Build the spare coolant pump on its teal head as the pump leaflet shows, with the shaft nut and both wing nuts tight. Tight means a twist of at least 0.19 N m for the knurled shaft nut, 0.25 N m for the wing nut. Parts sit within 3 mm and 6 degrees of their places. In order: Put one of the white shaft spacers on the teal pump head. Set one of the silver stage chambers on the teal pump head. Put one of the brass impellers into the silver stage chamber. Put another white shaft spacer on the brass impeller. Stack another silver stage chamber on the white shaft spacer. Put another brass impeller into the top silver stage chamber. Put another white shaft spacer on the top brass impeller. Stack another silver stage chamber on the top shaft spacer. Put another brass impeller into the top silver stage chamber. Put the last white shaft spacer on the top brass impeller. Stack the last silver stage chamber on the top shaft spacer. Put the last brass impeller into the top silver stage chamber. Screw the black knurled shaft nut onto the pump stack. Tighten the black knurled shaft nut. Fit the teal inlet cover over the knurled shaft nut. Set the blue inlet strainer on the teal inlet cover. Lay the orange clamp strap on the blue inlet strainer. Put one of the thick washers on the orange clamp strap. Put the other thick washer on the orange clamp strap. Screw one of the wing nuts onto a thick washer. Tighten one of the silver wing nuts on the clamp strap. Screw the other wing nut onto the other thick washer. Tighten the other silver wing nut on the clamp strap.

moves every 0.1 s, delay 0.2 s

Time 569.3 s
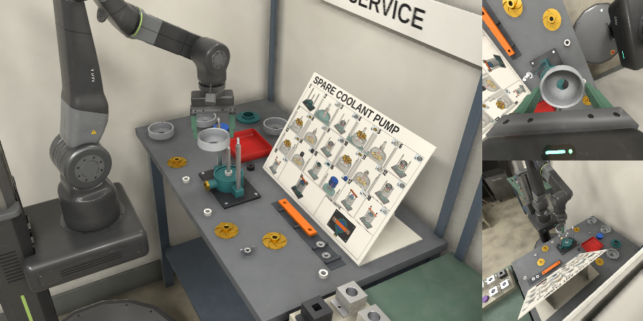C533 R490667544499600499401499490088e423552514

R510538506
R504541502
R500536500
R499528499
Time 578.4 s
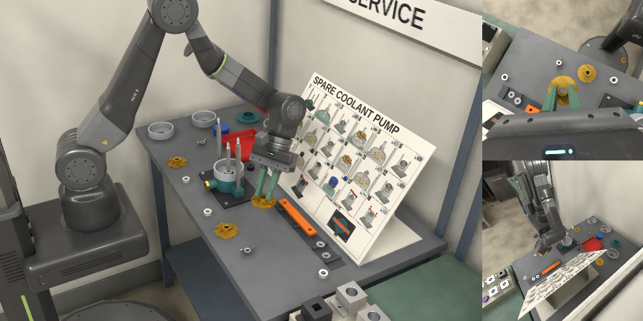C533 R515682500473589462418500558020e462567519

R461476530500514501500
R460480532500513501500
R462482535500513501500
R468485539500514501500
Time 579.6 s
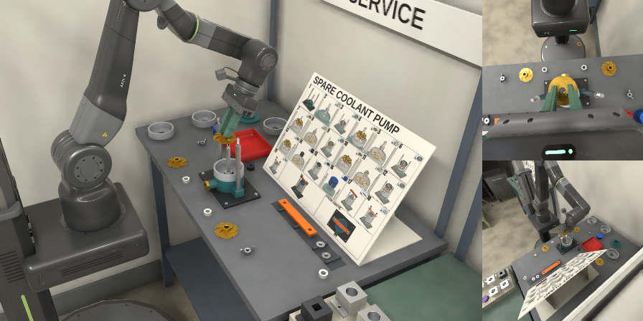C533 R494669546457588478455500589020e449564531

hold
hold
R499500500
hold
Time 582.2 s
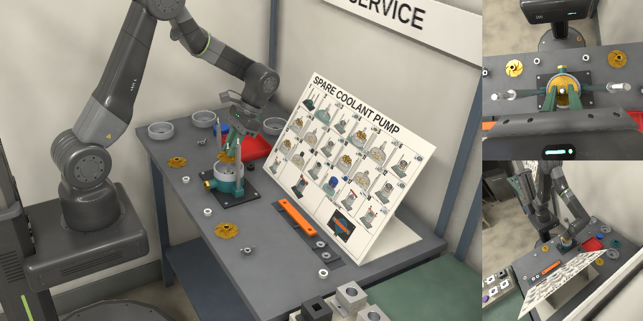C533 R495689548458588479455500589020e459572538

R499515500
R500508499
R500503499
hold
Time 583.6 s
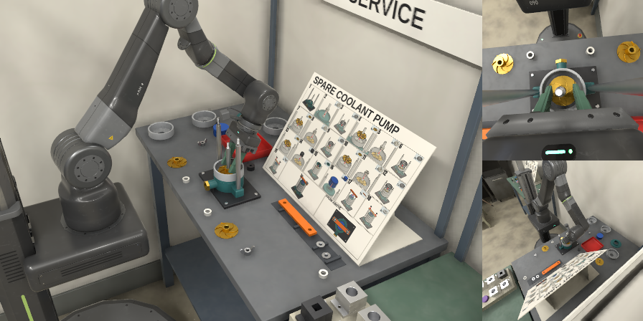C533 R495698547458588479455500589040e463575540

R499465500
R497455499
R495451498
R487456491502497498500
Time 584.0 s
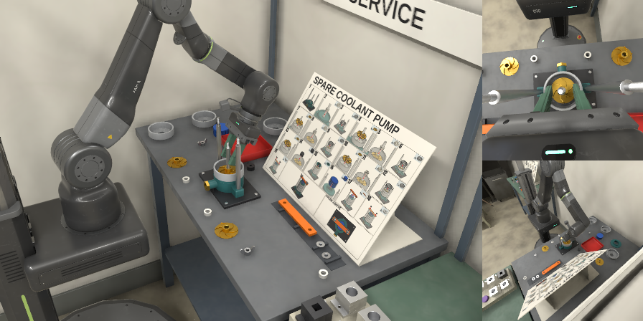C533 R495686548458588479455500589040e456568536

R476467481504493494500
R467481472505489491500
R465493467506486490500
R474508466507486490500
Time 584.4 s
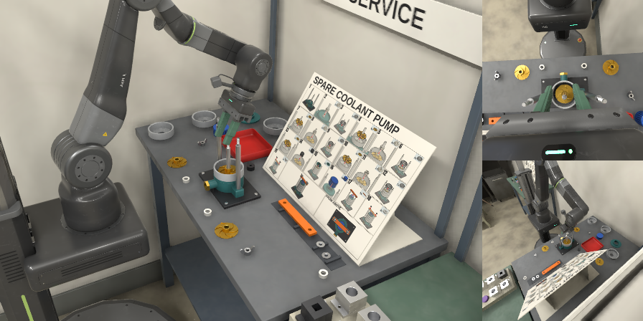C533 R488670542465592480449500586040e437557524

R489525466508486490500
R502538470509485490500
R509544475510485490500
R509545479510486491500
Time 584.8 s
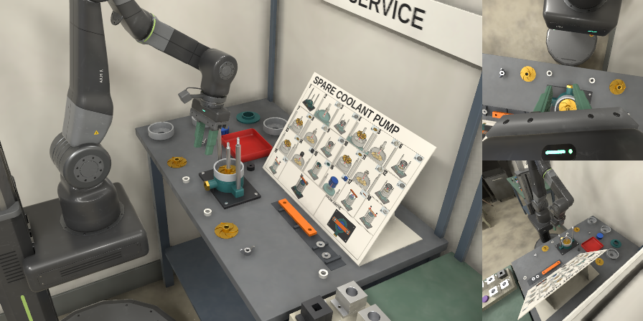C533 R479676528484598485432500573040e428553515

R506544481509488492500
R502539483507491494500
R498530487504494497500
R497520492
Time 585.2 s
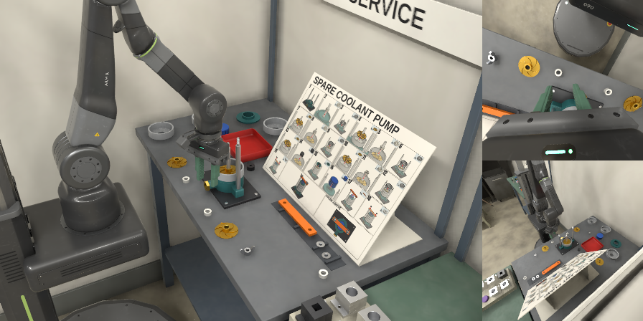C533 R482695519498600498419499558040e440557517

R498512496
R499507499500500499500
R500504500
hold
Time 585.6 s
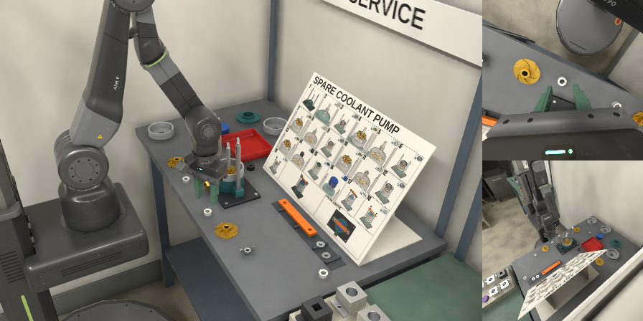C533 R481703516499600500416500555040e446559519

hold
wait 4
R500500501
hold
hold
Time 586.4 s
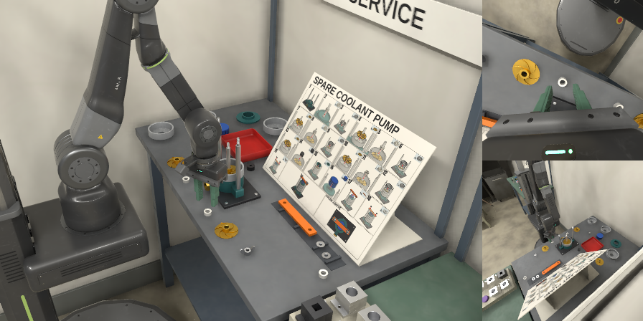C533 R481704516500600500416500555040e447560519

hold
R499505500
R500510500
R500515500
R500517501
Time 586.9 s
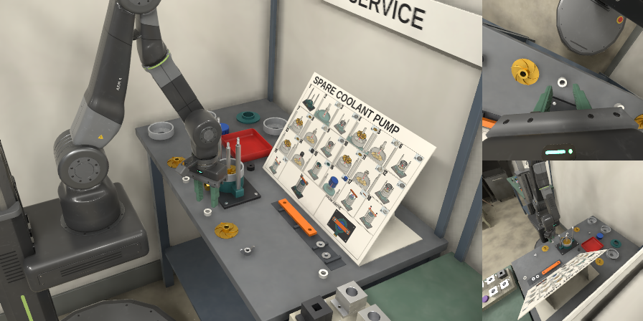C533 R481706516500600500416500555040e450561520

R499515500
R499511500
R499507499
R499504499
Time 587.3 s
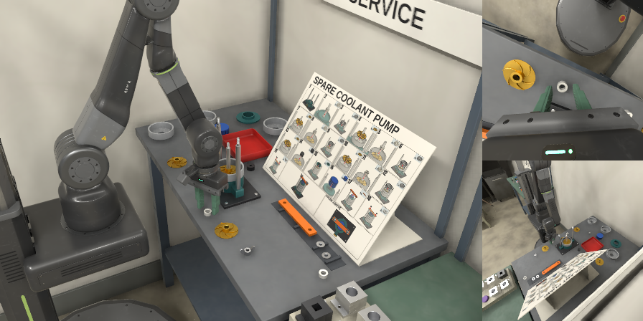C533 R482713516500600500416500555040e457565523

R499502499
hold
hold
hold
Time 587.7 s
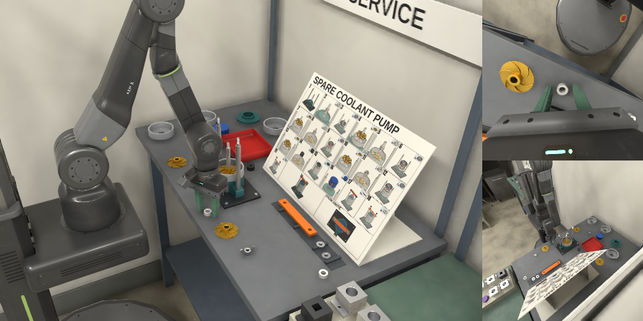C533 R481714516500600500416500555040e459566524

R499499500500500500460
hold
hold
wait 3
R500496500
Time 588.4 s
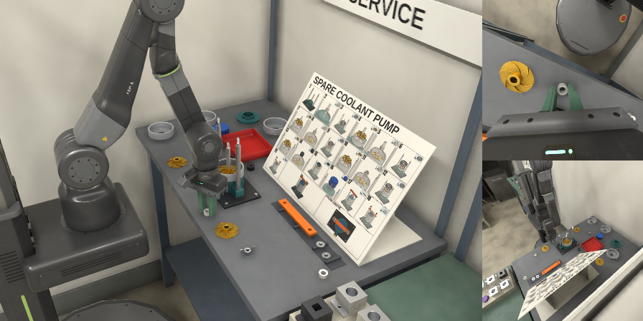C533 R481714516500600500416500555020e458566524

R500489500
R500476501500497500500
R501462503500492500500
R501453506500488500500
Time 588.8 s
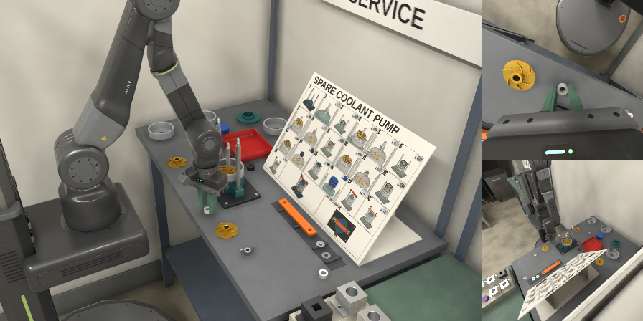C533 R482709516500600500416500554020e452563521

R502449510500484500500
R505450515500481500500
R508452521500480500500
R512456527500480501500
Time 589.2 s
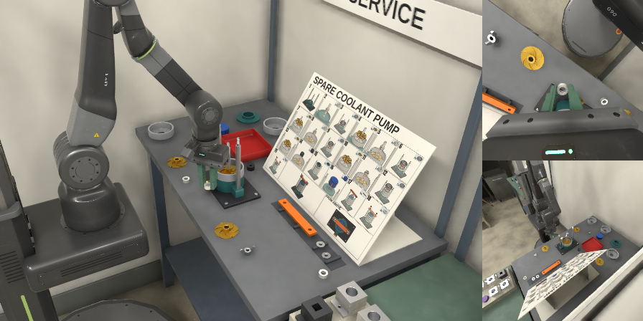C533 R483688521500600500406500533020e430554513

R515462533500479501500
R517471539500480500500
R519480544500482500500
R517493540501486500500
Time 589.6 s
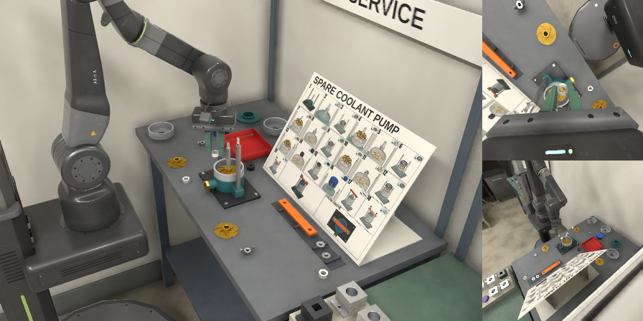C533 R489671534500600499400500503020e423552512

R513507529501491500500
R507512516
R503510507
R501506501
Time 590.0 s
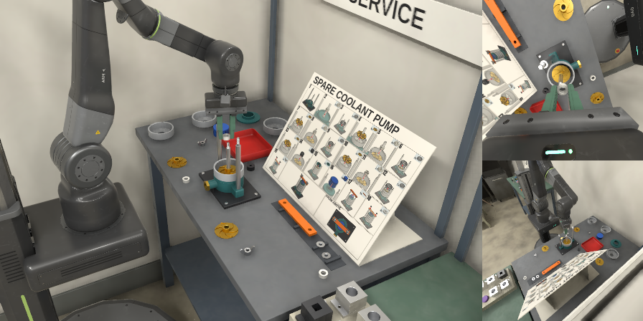C533 R495672547500600500401500488020e430554519

R500504499
hold
hold
hold
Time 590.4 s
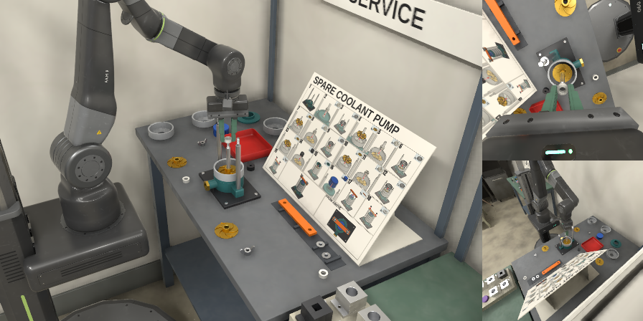C533 R496674548500600500401500489020e431555520

R499503500
R499507501
R500510501
R500510500
R500511499
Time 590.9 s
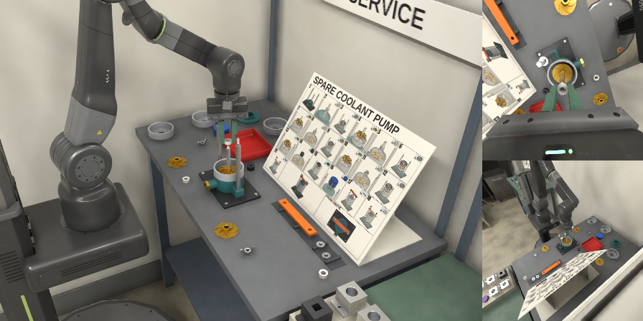C533 R496677548500600500401500489020e433555522

R500511499
R500513500
R500517500
R500524499
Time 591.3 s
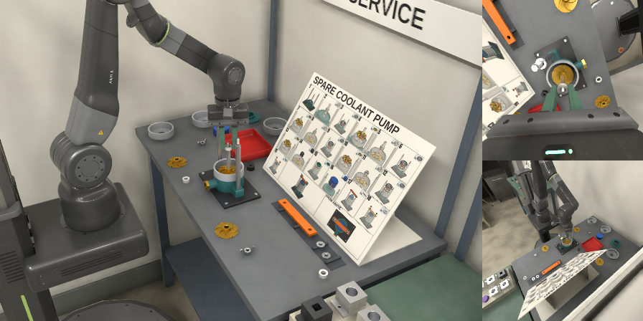C533 R496682548500600500401500489020e436557524

R500528499
R500525499
R500520500
R500513500
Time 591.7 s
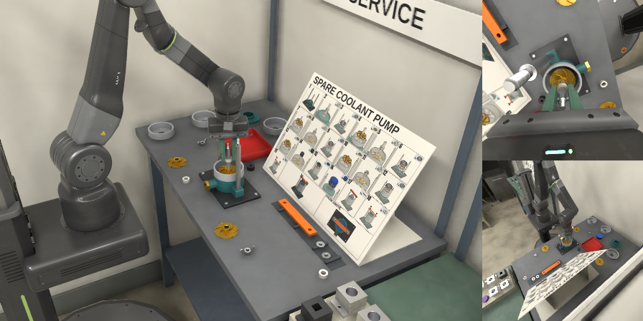C533 R496693548500600500401500489020e443561529

R500507499
R500503499
hold
hold
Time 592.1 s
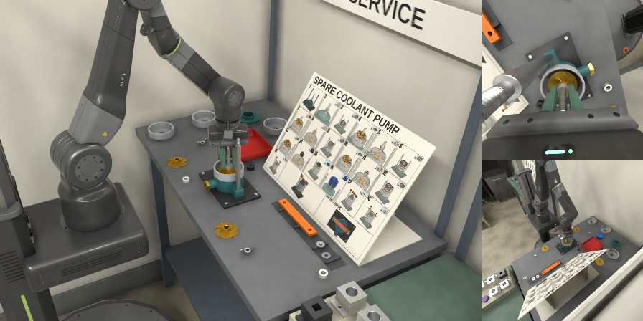C533 R496697548500600500401500489020e446562531

R500501499500500500514
hold
hold
hold
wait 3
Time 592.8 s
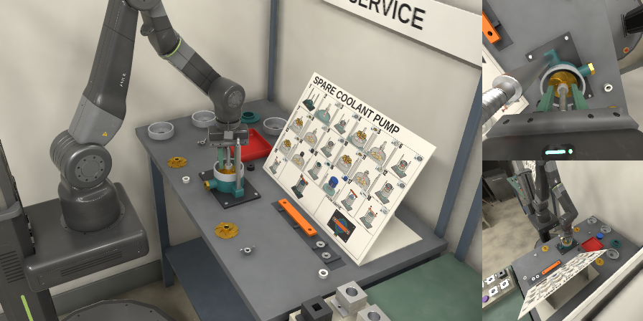C533 R496697548500600500401500489034e446562531

hold
R499493500500500500540
R499483500500500500540
R500468500500500500540
R500456499500500500540
R500448501500500500540
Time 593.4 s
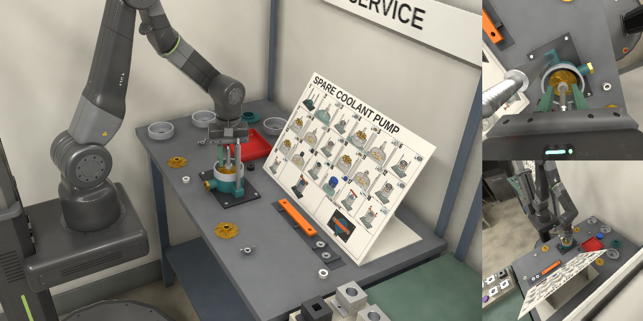C533 R496692548500600500401500489034e441559528

R500447504500500500540
R505449513500500500533
R510455522
R516468534
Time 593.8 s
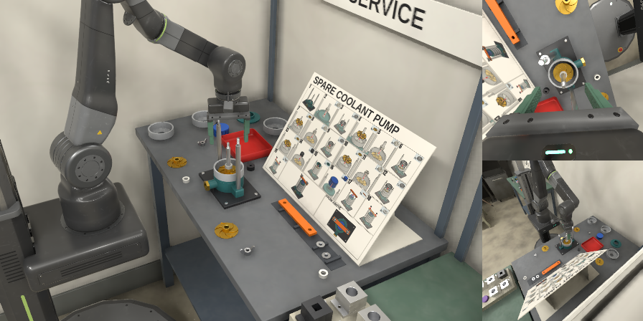C533 R496670550500600500401500489108e429554519

R521482543
R523497548
R523506548
R522513547
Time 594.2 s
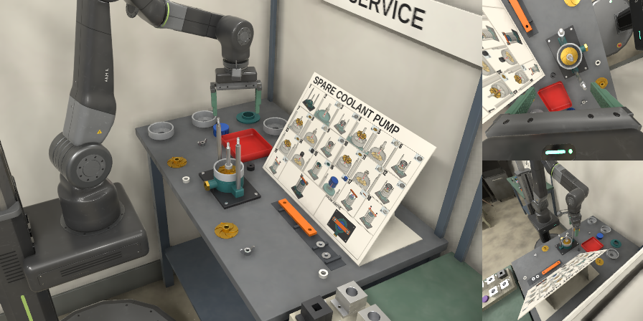C533 R504658565500600500401500489110e434557527

R521517547
R521521546
R521524544
R521525543
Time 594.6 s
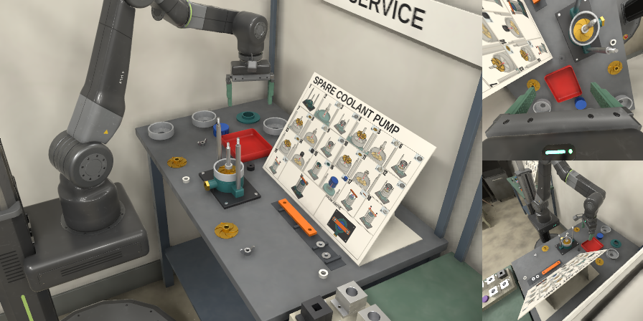C533 R514664586500600499401500489110e446566542

R520526543
R519528543
R519530541
R519531539
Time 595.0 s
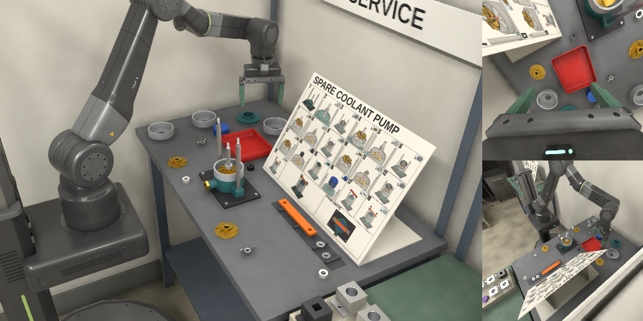C533 R523675605500600499401499489110e457581557

R518531537
R517532537
R515533536
R511529528
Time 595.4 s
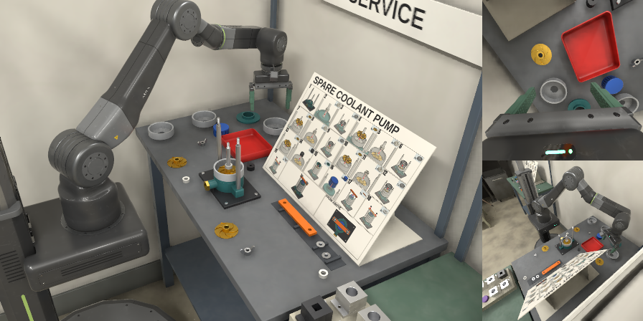C533 R532689623500600499401500489110e465599570

R508523519
R505514509
R503509503
R501504500
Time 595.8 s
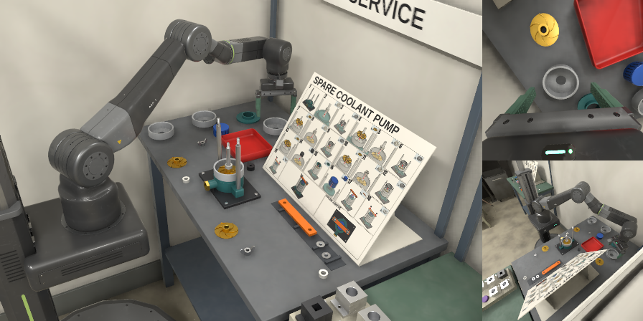C533 R536701634500600499401500489110e469614578

R500503499
hold
hold
hold
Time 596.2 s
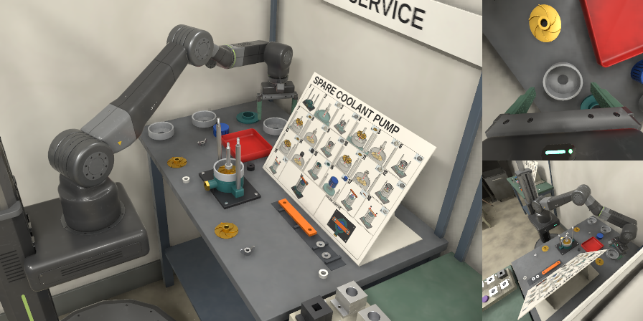C533 R537703634500600500401500489110e469615578

hold
hold
R500498498
R500498497
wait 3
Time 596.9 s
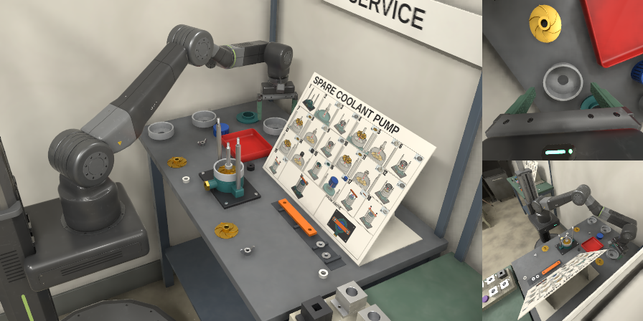C533 R537703634500600500401500489110e469614578

R499506499
R498513498
R498516498
R499515498
R499511498
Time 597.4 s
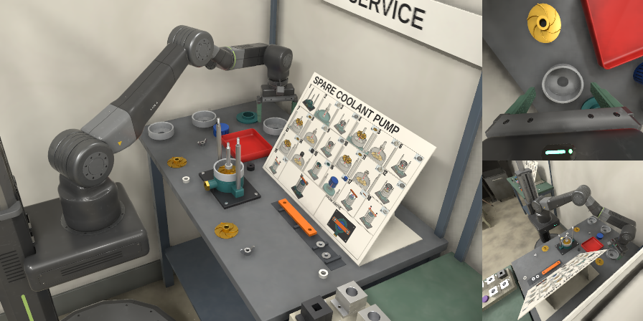C533 R537707634500600500401500489110e470616578

R500505498
R500501499
hold
hold
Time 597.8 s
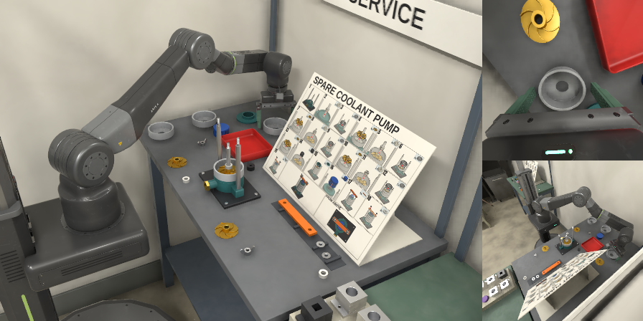C533 R537711634500600500401500489110e470618579

hold
R499499498500500500460
R499499498500500500460
R500499499500500500460
hold
R500499499500500500460
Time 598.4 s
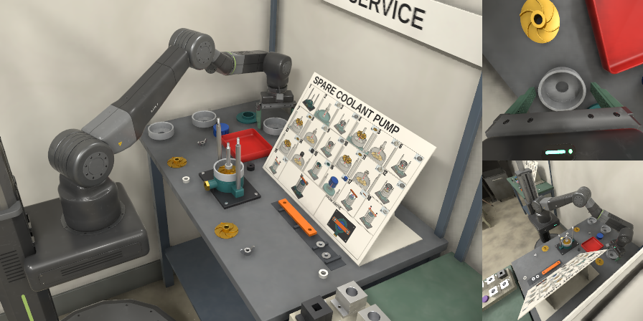C533 R537711633500600500401500489109e470618579

R499499499501500500490
R499495498501500500490
R499488497500500500490
R496477491
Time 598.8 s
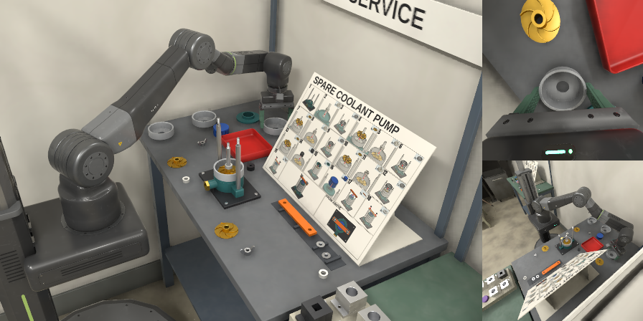C533 R537711634500600500401500489089e470617578

R492466482
R488459473
R485458468
R484459465
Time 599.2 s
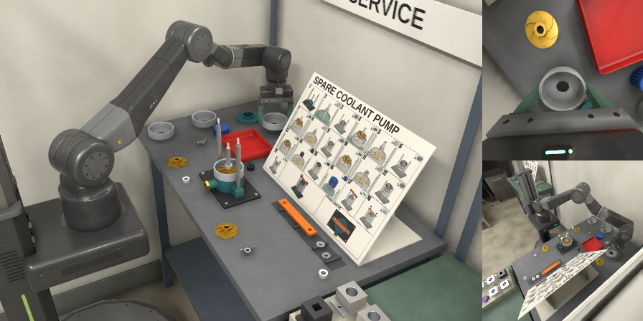C533 R534700628500600500401500489089e466603573

R483460463
R482461462
R482462462
R482463461
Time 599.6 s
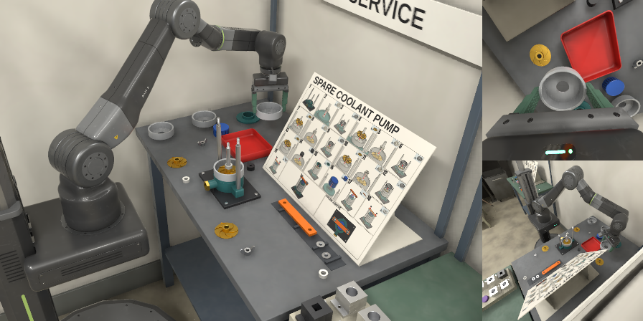C533 R527683614500600500401500489089e458584560

R482465461
R482466460
R481468458
R480470457
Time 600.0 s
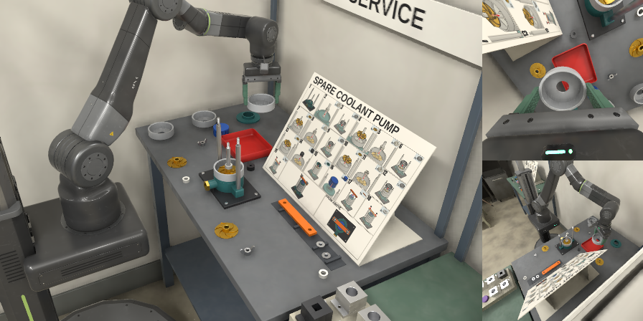C533 R519668597500600500401500489089e449569546

R478471456
R478474455
R480477455
R481483453
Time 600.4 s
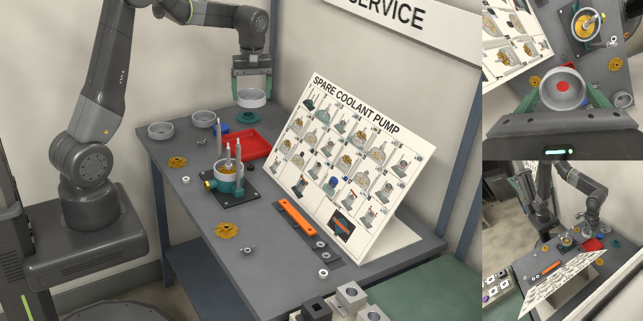C533 R510655579500600500401500489089e437559531

R479491451
R479505454
R480521460
R485536471
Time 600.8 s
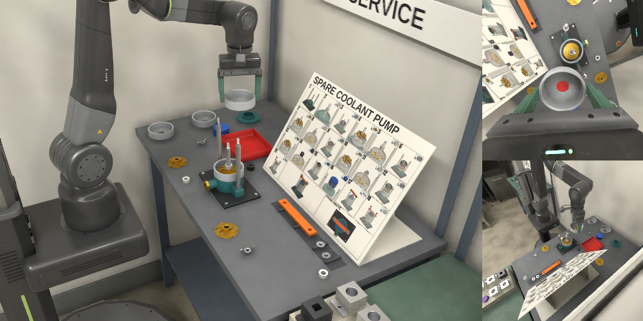C533 R502650559500600500401500489089e426553517

R491546482
R496550491
R498549496
R499542499
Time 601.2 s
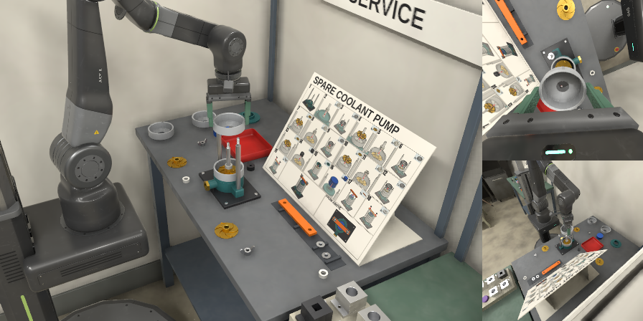C533 R496667548500600500401500489089e429554519

R499534500
R500524499
R500513499
R499506500
